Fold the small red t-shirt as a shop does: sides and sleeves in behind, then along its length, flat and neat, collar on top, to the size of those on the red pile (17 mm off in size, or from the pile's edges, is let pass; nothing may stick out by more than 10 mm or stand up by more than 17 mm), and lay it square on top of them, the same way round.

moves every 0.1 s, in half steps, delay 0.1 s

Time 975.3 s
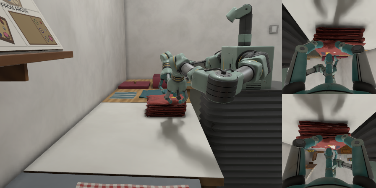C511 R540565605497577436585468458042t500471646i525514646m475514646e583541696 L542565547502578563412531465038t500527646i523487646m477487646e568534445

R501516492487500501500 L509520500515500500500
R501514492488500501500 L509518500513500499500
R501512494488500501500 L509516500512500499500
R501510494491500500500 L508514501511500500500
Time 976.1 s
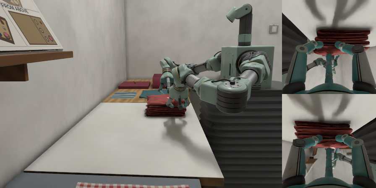C511 R540569603497570428585464462042t500471646i525514646m475514646e586546696 L544570547502570572412535469038t500527646i523487646m477487646e574540442

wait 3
R503498499 L501498503
R502498496 L503498503
R502498495 L503498508
R501498492 L503498508501500498500
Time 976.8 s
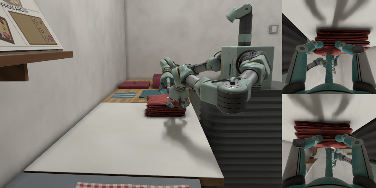C511 R540569602497570428585464462042t500471646i525514646m475514646e586546696 L544570547502570572412535469038t500527646i523487646m477487646e574540443

R501498492 L502498510
R502498490 L502498510
R502498490 L503498512
R500498489 L503498512
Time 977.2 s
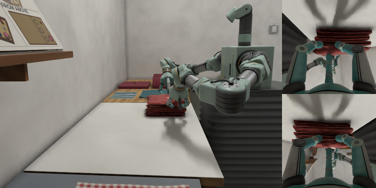C511 R540569601497570428585464462042t500471646i525514646m475514646e585547696 L544570548503569572412536469038t500527646i523487646m477487646e573540443

R500498489 L503498512
R500498489 L503498512
R500498489 L503498512
R503498488 L503498512
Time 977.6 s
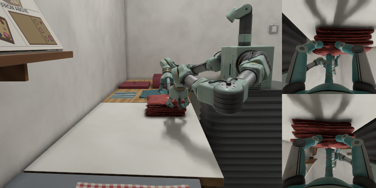C511 R540569600497570428585464462042t500471646i525514646m475514646e584547695 L545570550503569572412536469038t500527646i523487646m477487646e571541445

R502498490 L504498511
R502498490 L502498510
R501498492 L503496508
L501496507
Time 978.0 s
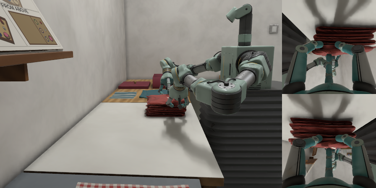C511 R540569598497570428585464462042t500471646i525514646m475514646e583547694 L545570552503569572412536469038t500527646i523487646m477487646e570541446

hold
R502498496 L503498503
hold
hold
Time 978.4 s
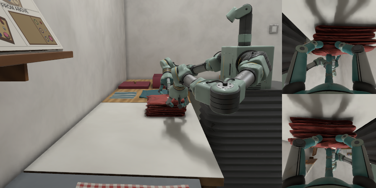C511 R540569598497570428585464462041t500471646i525514646m475514646e582547694 L545570553503569572412536469038t500527646i523487646m477487646e570541446

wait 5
Rt500499501
hold
hold
hold
R503498503 L501496494
R503496508 L499496488
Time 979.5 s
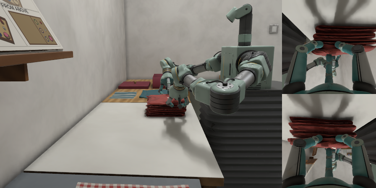C511 R540569597497570428585464462041t500471647i525514646m475514646e582547694 L545570553503569572412536469038t500527646i523487646m477487646e569541446

R502496514t500499500 L497494483
R503494519 L496494479
R503492523500502500500t500500499 L497494477
R504492526 L496494474500502500500
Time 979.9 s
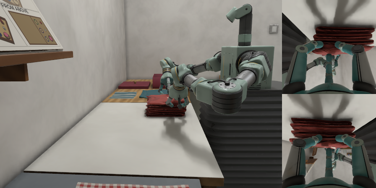C511 R540569600497570428585464462042t500470647i525514646m475514646e584547695 L544569550503569572412536469038t500527646i523487646m477487646e571541445

R504492526t500501500 L496494474
R505494524 L496494474
R504494521 L497494477
R503494517 L497494481
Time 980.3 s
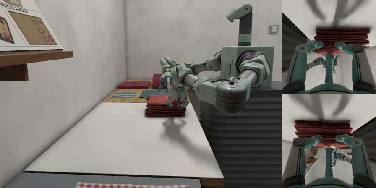C511 R540568603497570428585464461042t500471647i525514646m475514646e586546697 L543569546504569572412536470038t500527646i523487646m477487646e573540443

R503494512 L499494487
L501496494
hold
R502498501
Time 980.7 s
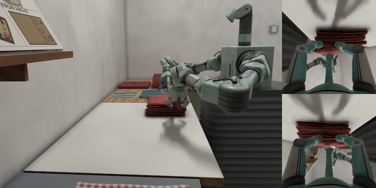C511 R540568605497570428585464461041t500471647i525514646m475514646e588545698 L543569544504569572412536470038t500527646i523487646m477487646e575539442

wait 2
R501492498502500501500t500492500i507504500m493504500 L500492500496500500500t500509500i508495500m492496500
R500488500506500501500t500483500i514508500m485509500 L500486500493500501500t500517500i515491500m485491500
R500480500511500500500t500476500i521512500m479512500 L499478502488500501500t500524500i521487500m479488500
R500478500513500499500t500478500i520512500m480512500 L499474502486500502500t500523500i521488500m479488500
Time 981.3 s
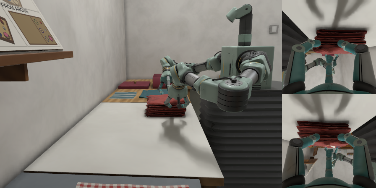C511 R540567605496571429585465461062t500460647i533519647m466519647e587545698 L543568544504571571412536469060t500539647i533482647m467481647e574538442

R501474498516500498500 L498472504484500502500
R501472498518500499500 L497470503482500501500
R499470497521500498500 L496468505479500502500
R498468499522500499500i501500500 L496466505478500501500i501499500m499499500
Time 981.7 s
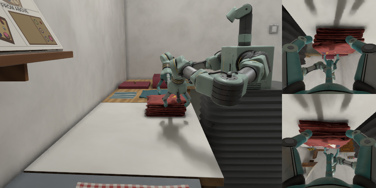C511 R540564605497576435585468458099t500442647i550529647m450529647e583540697 L542564545503576564412532466098t500557647i550472647m450472647e570534444

R498466499522500499500 L496464505477500503500
R498466499524500500500 L495464506475500502500
R498466499525500498500 L493464506475500502500
R499466497527500499500 L492466508473500501500
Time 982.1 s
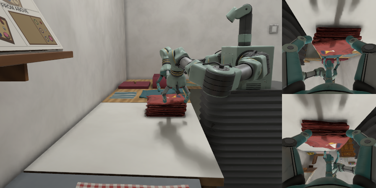C511 R539559606497584446584473454100t500442647i550529647m450529647e576531693 L541559545502585553411526462099t500558647i550471647m450471647e563525450

R497468497527500499500 L492466508472500503500
R498468495529500500500 L493466510471500502500
R496470494529500500500 L492468512471500502500
R497470492529500500500 L492468514471500500500
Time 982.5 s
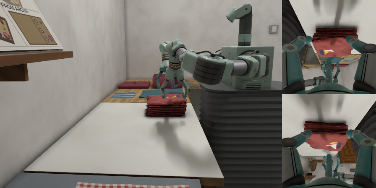C511 R539555605498590458584479451100t500442647i550529647m450529647e572525690 L540555546502591542411520459100t500558647i550471647m450471647e558518455

R498470490529500500500 L492470514473502501500
R497472488527500499500 L491472516472502503500
R498474486527500499500 L492474518472502503500
R498476484527500499500 L494476519473500501500
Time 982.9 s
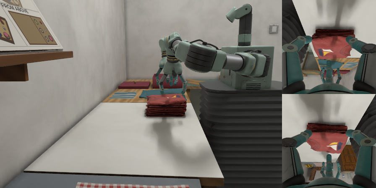C511 R538551604499596473584487448100t500442647i550529647m450529647e565513683 L538550548501597526411513457100t500558647i550471647m450471647e551506465

R498476484525500498500 L493476521475500502500
R497478483524500500500 L494478519477500503500
R498480484522500499500 L492480518477500503500
R498482484522500501500 L494482517479500502500
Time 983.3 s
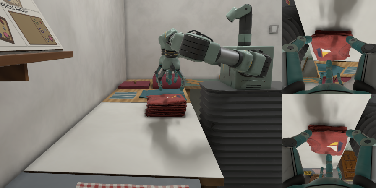C511 R537548602499599484584492446100t500442647i550529647m450529647e561506677 L536548550500599515411507456100t500558647i550471647m450471647e549499472

R500484485520500500500 L494484517480500500500
R498486486518500499500 L495488515482502501500
R499488487516500498500 L495490515484502502500
R499490488513500499500 L497492512487500501500
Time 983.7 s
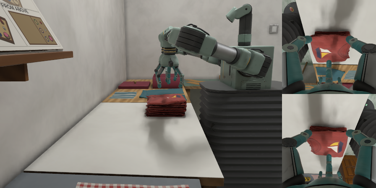C511 R537546600500600495584497446100t500442647i550529647m450529647e558499670 L535546553500600504410502456100t500558647i550471647m450471647e547493480

L498492510
L500494504496500500500
hold
hold
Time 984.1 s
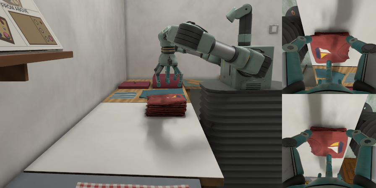C511 R536545600500600499584500446100t500442647i550529647m450529647e557495666 L535545554500600500410500455100t500558647i550471647m450471647e546490485

L503498499
hold
Rt500496500i503502500m496502500 Lt500504500i503498500m496498500
R505494502t500487500i511507500m489506500 L504496495t500513500i511494500m489494500
R510492507t500483500i517510500m483510500 L508492492t500517500i517490500m483490500
R515488511 L510490487
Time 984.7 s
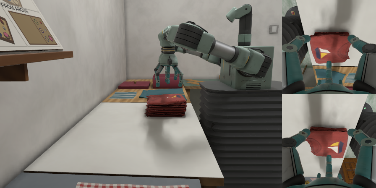C511 R536545600500600499584500446116t500434647i557533647m443533647e557495666 L535545554500600500410500456115t500566647i556467647m443467647e546490485

R518488514t500491499 L513486482500502500500t500508500
R519484517500498500500t500495500 L516486479t500506500
R520484518t500497500 L517484477
R522482521t500500499e512498516 L518482475500502500500t500501500
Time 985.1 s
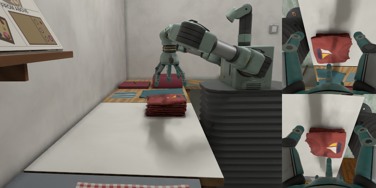C511 R539543602500600499584500446141t500421647i568539647m432539647e559494669 L537543551500600500410500456141t500579647i568461647m432461647e548488482

R523480521t500501500 L519480473
R524480524 L519480471500504500500
R526478525501498498500 L520480470t500499500
R528478526 L520480470
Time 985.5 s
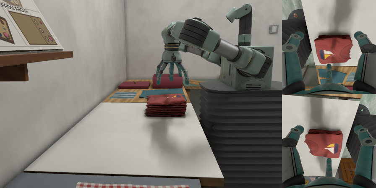C511 R542541605500600499585500447141t500422647i568539647m432539647e561493672 L539541547500600500410500457141t500579647i568461647m432461647e550487479

R528478526 L520478470500502500500
R526480525502498501500 L522478470500502500500
R526480525 L522480470
R525480522 L519480471500502500500
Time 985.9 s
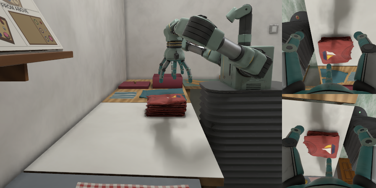C511 R546538609500600500585500448141t500422647i568539647m432539647e565491675 L542538543500600500409500459140t500578647i568461647m432461647e553485474

R523480521500498500500 L519482473500502500500
R522482519 L515484476
R519484517 L514486478500502500500
R517486516 L513486480
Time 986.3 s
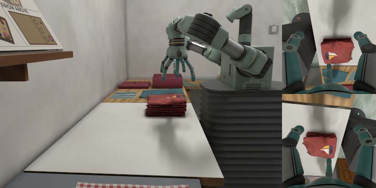C511 R549535613500600500586500448141t500422647i568539647m432539647e569489679 L544535538500600500409500460140t500578647i568461647m432461647e556484469

R516488514 L512488483500502500500
L509490489
hold
hold
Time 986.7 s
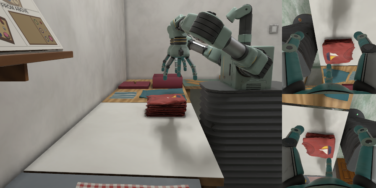C511 R551534614500600500586500448141t500422647i568539647m432539647e570488681 L546534536500600500408500460140t500578647i568461647m432461647e558483468

hold
hold
hold
hold
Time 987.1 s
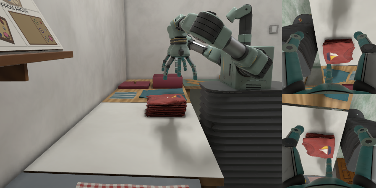C511 R551534615500600500586500448141t500422647i568539647m432539647e571488681 L546534536500600500408500460140t500578647i568461647m432461647e558483467

hold
hold
hold
hold
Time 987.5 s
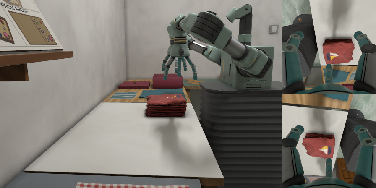C511 R551534615500600500586500448141t500422647i568539647m432539647e571488681 L546534536500600500408500460140t500578647i568461647m432461647e558483467

done
